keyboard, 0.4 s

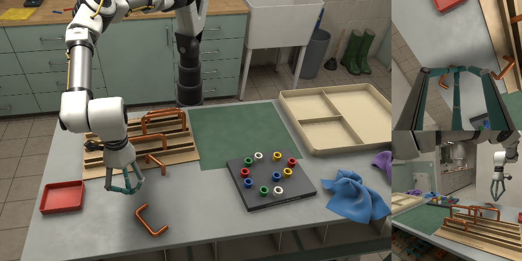R -189 725 506, 0 100 0, 69 0 72, 0, tips 0 -2 196, 3 3 199, -4 2 200. Base. Camera 814, 1 69 73, 100 -1 0

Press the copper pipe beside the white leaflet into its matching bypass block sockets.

> d4 f2 s7 q16 z10 thumb 0 -26 10 index 32 19 17 middle -33 19 17
